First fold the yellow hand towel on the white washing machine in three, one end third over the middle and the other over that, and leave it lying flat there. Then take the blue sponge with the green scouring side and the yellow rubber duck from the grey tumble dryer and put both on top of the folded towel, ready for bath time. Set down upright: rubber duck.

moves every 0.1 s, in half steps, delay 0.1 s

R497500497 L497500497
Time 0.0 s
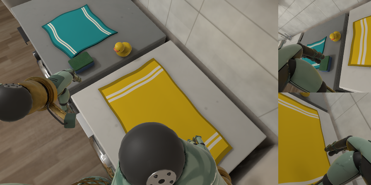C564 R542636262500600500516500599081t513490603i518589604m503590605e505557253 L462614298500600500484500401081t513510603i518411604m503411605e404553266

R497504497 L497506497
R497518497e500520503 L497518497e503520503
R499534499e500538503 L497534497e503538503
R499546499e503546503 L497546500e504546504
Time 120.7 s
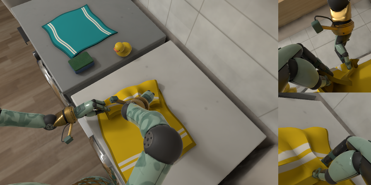C564 R514673319499599510567493574000t514528605i514543606m505538553e515591262 L479668309581557514454576453000t505466604i515460605m505462553e385636286

hold
R500500497
Ri505474486
Rt500517493i503485493m500499502
Rt499498499i500507500m500498506
Rt499484500i499524501m500499506
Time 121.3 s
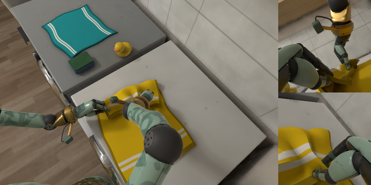C564 R514673320499600510565493575000t514528605i514544606m505538553e515591262 L479668310581557514454576453000t505466604i515460605m505462553e385636286

Rt498481500i499525499m500500505
Rt498481499i499522498
Rt499492499i499508498m500500502
Ri500501500m500500503
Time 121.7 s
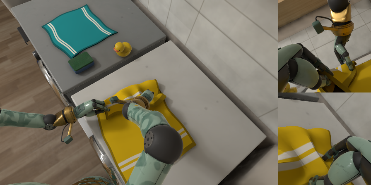C564 R514673320499600510565493575027t513512605i513567605m505537559e515591262 L479668309581557514454576453000t505466604i515460605m505462553e385636286

Rt500501500
hold
hold
hold
R502470491
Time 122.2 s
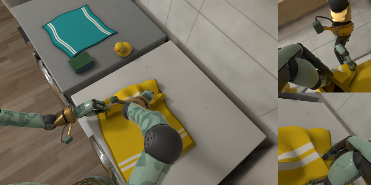C564 R514673320499600510565493575030t512510604i513568605m505537562e515591262 L479668310581557514454576453000t505466604i515460605m505462553e385636286

R511440485500498500500
R530428473499490501500
R548430462496482504500
R566440455492476506500e556478421
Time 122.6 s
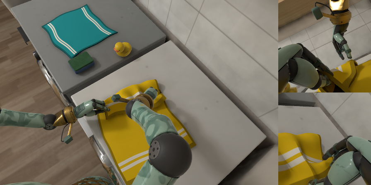C564 R517663317498600510563493578030t512510604i513568605m505537562e518584254 L478668310581557514455576453000t505466604i515460605m505462553e385636286

R570456456492472506500
R544476473496480504500
R512492490
R497500497
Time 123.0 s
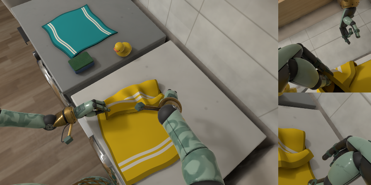C564 R530653309492600505549500587030t512510604i513568605m505537562e529581238 L479668309581557514454576454000t505466604i515460605m505462553e385636286

hold
hold
hold
R500500494
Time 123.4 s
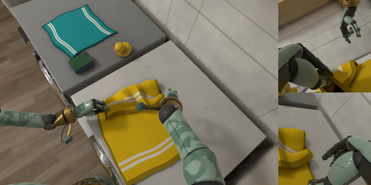C564 R530653309493600504548500588030t512510604i513568605m505537562e529581238 L478668310581557514455576453000t505466604i515460605m505462553e385636286

hold
hold
hold
L494498486501500501500
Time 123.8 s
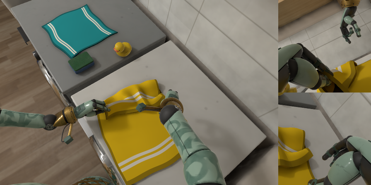C564 R530653309492600504548500588030t512510604i513568605m505537562e529581238 L479668309581557514454576454000t505466604i515460605m505462553e385636286

L492496473
L493496469501500501500
L494500468503500503500
L494502468506500503500
